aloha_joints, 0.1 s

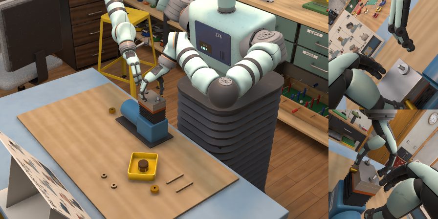R joints 118 80 -122 137 -18 -5 127, 387 -88 1000, 2 41 -91, 52 77 36, 46, tips 13 9 105, 17 68 105, 3 68 106. L joints 86 37 -64 129 100 -131 141, 400 10 992, -1 2 -100, -99 13 1, 57, tips 12 -5 105, 17 -75 105, 3 -74 105. Torso joints 229. Base. Camera 1162 1010 1767, -53 -65 -55, -78 63 1
[1.506, 0.642, -1.119, 2.249, 1.746, -2.279, 2.461, 0.71, 0.012, -0.005, 0.105, 0.017, -0.075, 0.105, 0.003, -0.074, 0.105, 2.056, 1.400, -2.136, 2.389, -0.315, -0.090, 2.223, 0.58, 0.013, 0.009, 0.105, 0.017, 0.068, 0.105, 0.003, 0.068, 0.106, 0.229, 0.000, 0.000, 0.000]

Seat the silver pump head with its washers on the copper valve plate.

[1.579, 0.673, -1.089, 2.241, 1.833, -2.269, 2.453, 0.80, 0.012, -0.003, 0.104, 0.018, -0.076, 0.105, 0.003, -0.075, 0.105, 2.276, 1.368, -2.417, 2.385, -0.171, -0.168, 2.249, 0.49, 0.013, 0.013, 0.105, 0.017, 0.066, 0.105, 0.003, 0.066, 0.106, 0.229, 0.000, 0.000, 0.000]
